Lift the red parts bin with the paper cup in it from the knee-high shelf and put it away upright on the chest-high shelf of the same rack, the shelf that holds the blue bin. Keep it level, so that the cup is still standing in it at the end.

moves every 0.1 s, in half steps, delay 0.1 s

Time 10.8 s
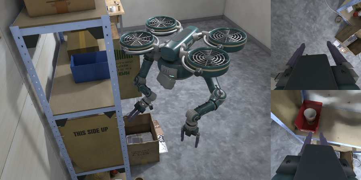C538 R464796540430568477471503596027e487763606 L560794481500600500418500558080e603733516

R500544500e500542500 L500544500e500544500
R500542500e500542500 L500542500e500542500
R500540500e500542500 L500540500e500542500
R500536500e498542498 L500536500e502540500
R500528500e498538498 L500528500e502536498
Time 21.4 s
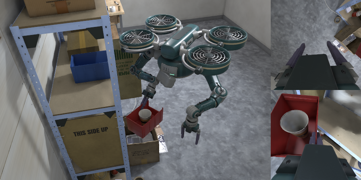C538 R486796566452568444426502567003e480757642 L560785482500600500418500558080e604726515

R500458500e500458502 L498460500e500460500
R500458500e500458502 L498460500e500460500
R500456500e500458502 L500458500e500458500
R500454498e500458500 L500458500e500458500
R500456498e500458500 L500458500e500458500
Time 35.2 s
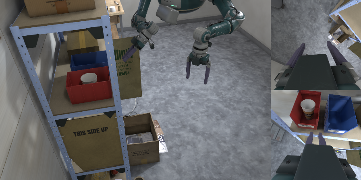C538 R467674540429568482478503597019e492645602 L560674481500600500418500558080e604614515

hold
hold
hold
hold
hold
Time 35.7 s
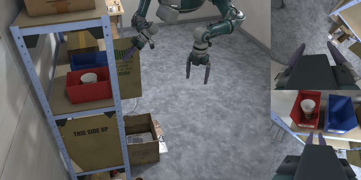C538 R467674540429568482478503597019e492645602 L560674481500600500418500558080e604614515

done
